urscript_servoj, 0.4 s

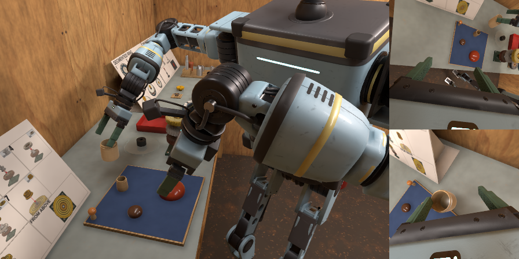R joints 89 96 -100 123 -136 38 -120, 414 -479 141, 63 -3 -78, -15 -99 -8, 110. L joints 101 25 -75 96 94 -75 15, 487 -7 310, 7 -49 -87, -83 -51 22, 100. Torso joints 487. Base. Camera 755 336 638, -60 -63 -49, -73 68 1
servoj([1.5545, 1.6730, -1.7432, 2.1461, -2.3744, 0.6704, -2.0888]) # right
rq_move(0) # right
servoj([1.7661, 0.4333, -1.3010, 1.6723, 1.6401, -1.3117, 0.2646]) # left
rq_move(23) # left
set_torso([0.487])
set_base([0.000, 0.000, 0.0000])

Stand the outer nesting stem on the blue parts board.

servoj([1.5300, 1.5680, -1.6713, 2.2043, -2.2338, 0.6588, -2.3431]) # right
servoj([1.6158, 0.4456, -1.2738, 1.6652, 1.6465, -1.1927, -0.0877]) # left
